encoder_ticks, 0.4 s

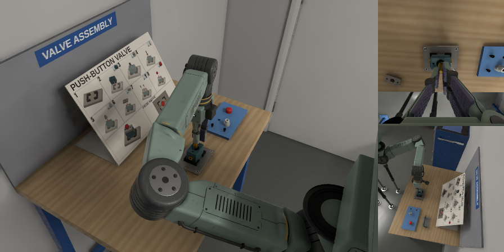R joints -28 109 77 107 68 96 -81, 622 -219 965, 0 0 -100, -2 -100 0, 6. Torso joints 617. Base. Camera 340 411 1628, 33 -67 -67, -88 -47 3
1725,3291,2929,3266,2820,3137,1129,6,617,0,0,2048

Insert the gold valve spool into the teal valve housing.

1725,3284,2939,3275,2830,3126,1125,0,617,0,0,2048
